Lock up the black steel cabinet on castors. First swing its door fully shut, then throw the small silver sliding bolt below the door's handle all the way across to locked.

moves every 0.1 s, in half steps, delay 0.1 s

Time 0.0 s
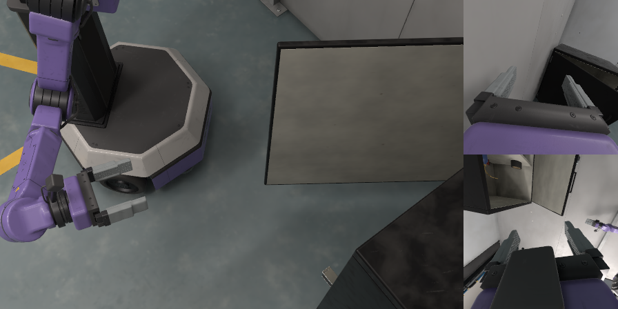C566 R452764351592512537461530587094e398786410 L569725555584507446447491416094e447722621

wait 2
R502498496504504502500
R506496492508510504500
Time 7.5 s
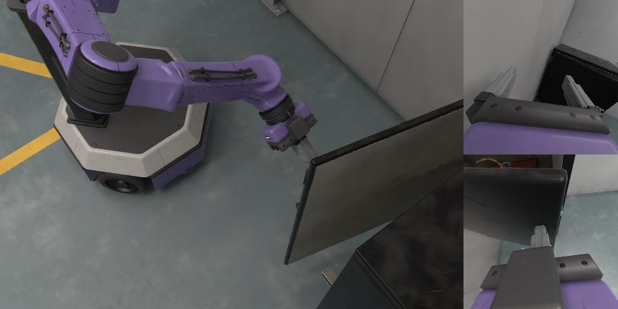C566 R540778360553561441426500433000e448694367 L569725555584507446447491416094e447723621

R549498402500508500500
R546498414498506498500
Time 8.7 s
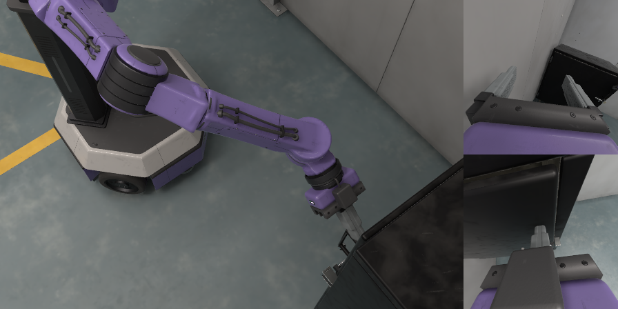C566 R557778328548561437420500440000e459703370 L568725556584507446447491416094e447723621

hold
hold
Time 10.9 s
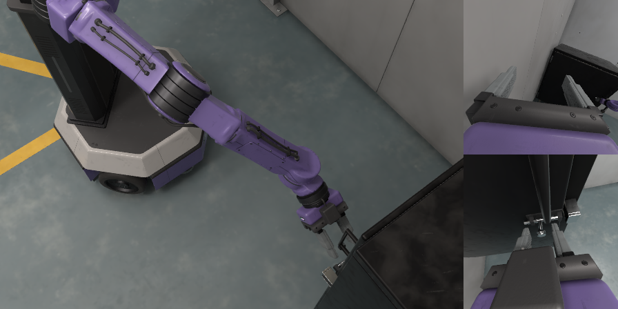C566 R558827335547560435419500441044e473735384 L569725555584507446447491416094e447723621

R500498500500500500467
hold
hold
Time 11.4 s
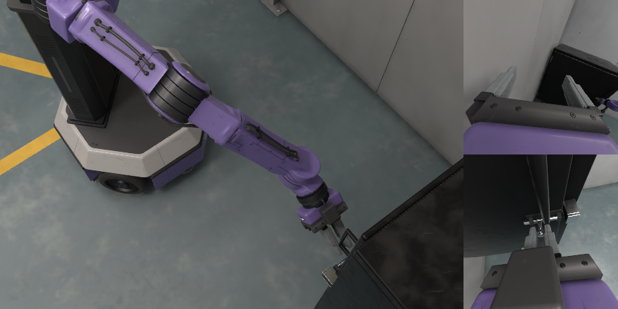C566 R558827335547560435419500441017e473735384 L569725555584507446447491416094e447723621

R490500490500500500494 L500500500
R481500481
R473500475
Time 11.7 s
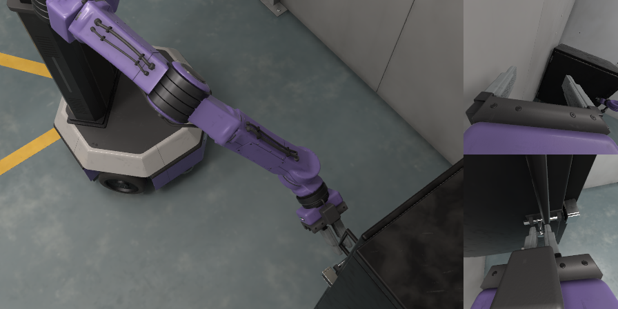C566 R557827335548560436419500441017e473735383 L569725555584507446447491416094e447723621

R471500475
R475500477
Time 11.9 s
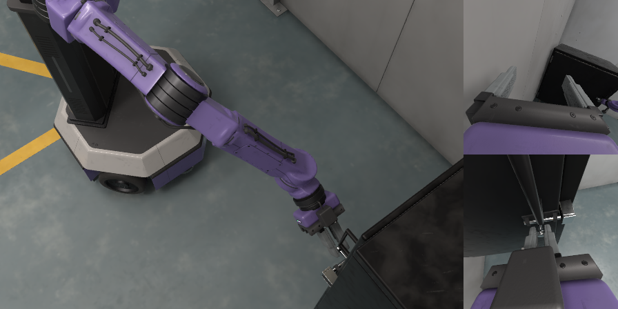C566 R555827333548560436420500440017e472734381 L569725555584507446447491416094e447723621

R481500481
hold
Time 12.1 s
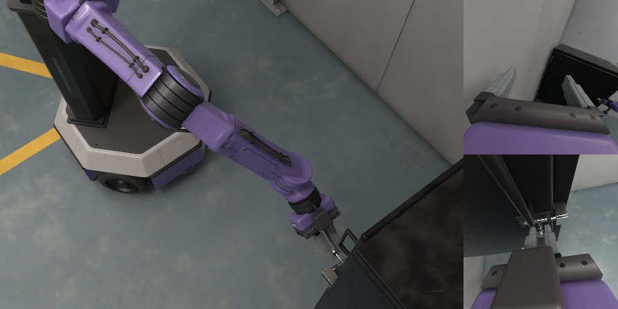C566 R553827332548560436420500440017e470733380 L569725555584507446447491416094e447722621

R494500490
hold
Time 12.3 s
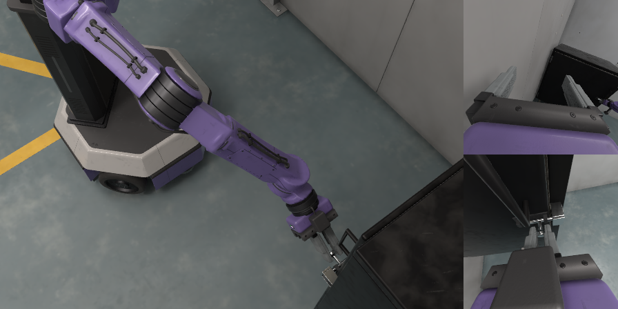C566 R552827331548560436420500440017e470733379 L569725555584507446447491416094e447722621

hold
R496500492500502500527
hold
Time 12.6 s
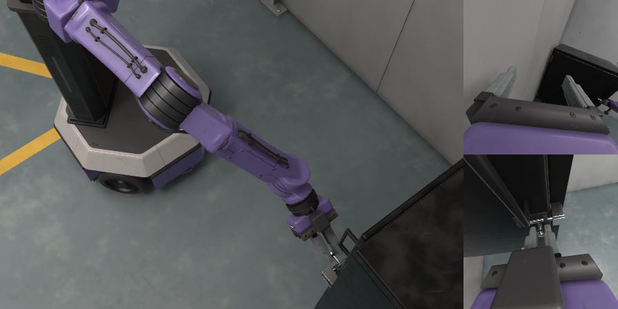C566 R552827331548560436420500440017e470733379 L569725555584507446447491416094e447722621

hold
hold
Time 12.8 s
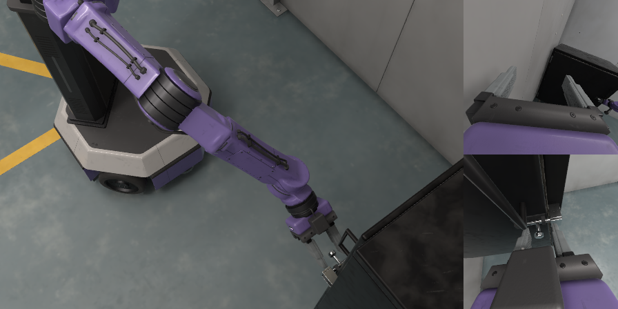C566 R551827330547560436419501441044e469733379 L569725555584507446447491416094e447722621

R494494508e492494490 L500500502
R483486523
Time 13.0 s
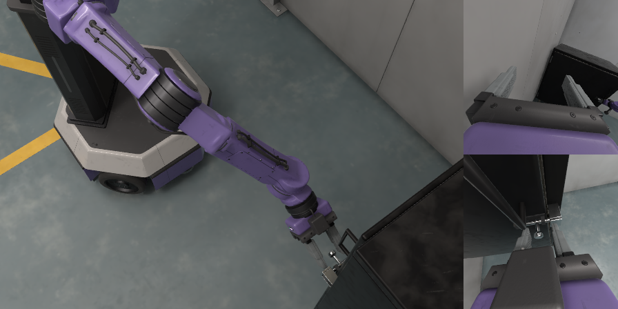C566 R551827330547560436419500441044e469733379 L569725555584507446447491416094e448722621

R468474541500500500540
R457464558500500500540
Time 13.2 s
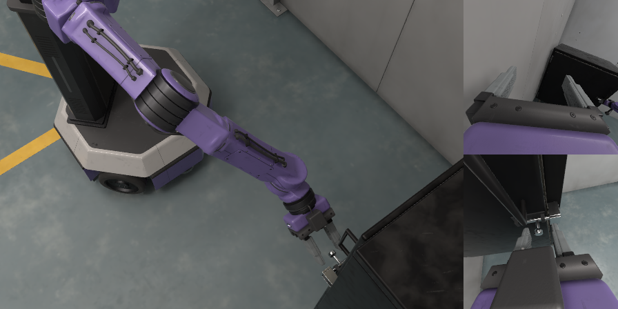C566 R549826332547560436419500441049e468731377 L569725555584508446447491416094e447722621

R451456570500500500530
R446454574
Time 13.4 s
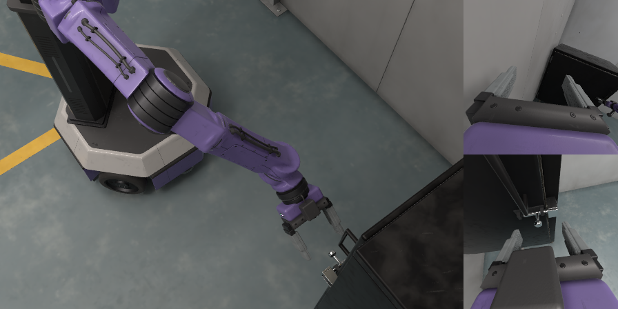C566 R545822338548560436419500441094e466726374 L569725555584507446447491416094e447722621

R451460566
R461468552
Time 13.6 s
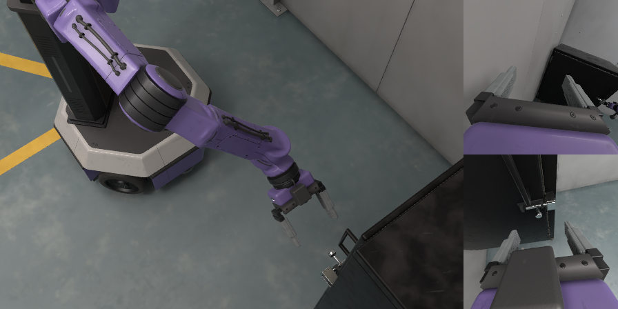C566 R540818345548560436420501441094e464719372 L569725555584507446447491416094e447722621

R474480533
R487490515
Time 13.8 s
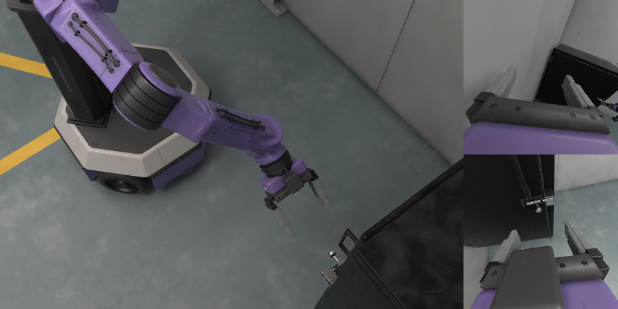C566 R537815350548560436420501441094e462715371 L569725555584507446447491416094e447722621

hold
hold
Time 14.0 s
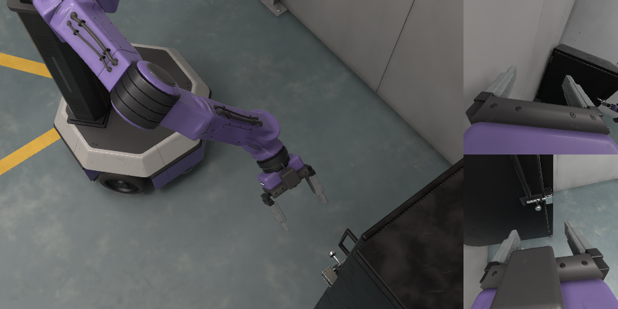C566 R536814351548560436419501441094e462714370 L569725555584507446447491416094e447722621

hold
hold
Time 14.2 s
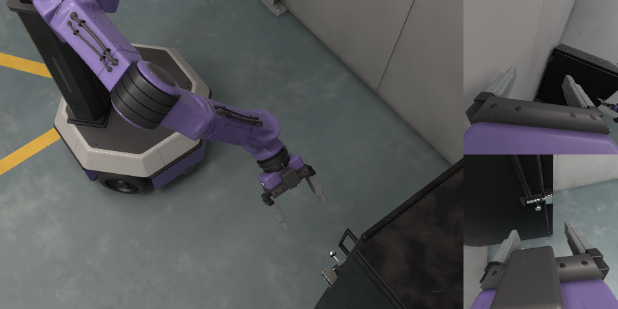C566 R536814351547560436419500441094e462714370 L569725555584507446447491416094e447722621

hold
hold
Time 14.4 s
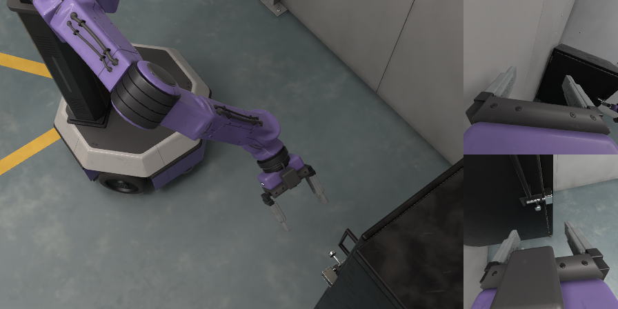C566 R536814351547560436419500441094e462714370 L569725555584507446447491416094e447722621

hold
hold
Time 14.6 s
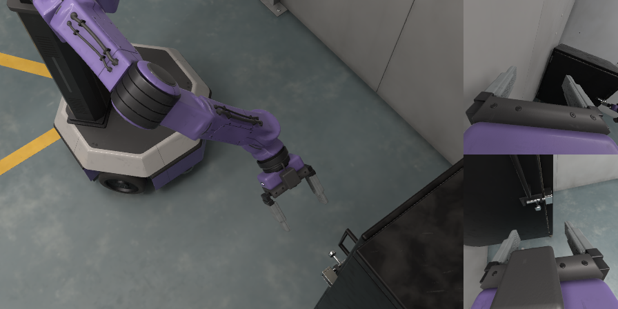C566 R536814351547560436419500441094e462714370 L569725555584507446447491416094e447722621

hold
hold
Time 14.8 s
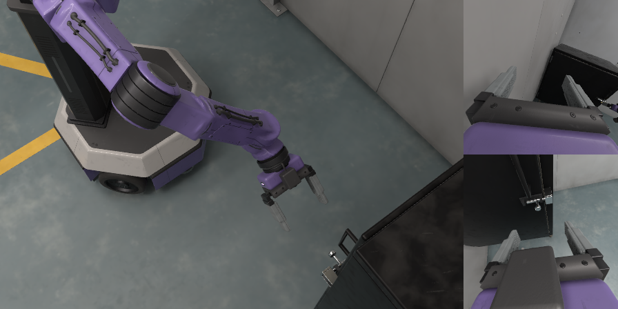C566 R536814351547560436419500441094e462714370 L569725555584507446447491416094e447722621

done
